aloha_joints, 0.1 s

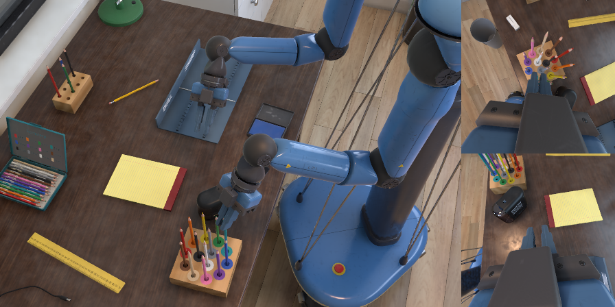R joints 1 -1 104 38 -80 -65, 504 -84 162, 35 61 -72, 90 -43 7, 17. L joints -6 -2 119 -17 -92 32, 497 241 204, 43 25 -87, 51 -86 0, 6. Torso joints 739. Base. Camera 564 850 1357, -8 -57 -82, -98 18 -2
[-0.096, -0.043, 2.078, -0.298, -1.601, 0.550, 0.07, 0.009, -0.024, 1.815, 0.668, -1.394, -1.141, 0.18, 0.739, 0.000, 0.000, 0.000]

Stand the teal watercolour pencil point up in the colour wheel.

[-0.095, -0.052, 2.051, -0.298, -1.565, 0.560, 0.00, 0.009, -0.023, 1.813, 0.668, -1.393, -1.141, 0.18, 0.739, 0.000, 0.000, 0.000]
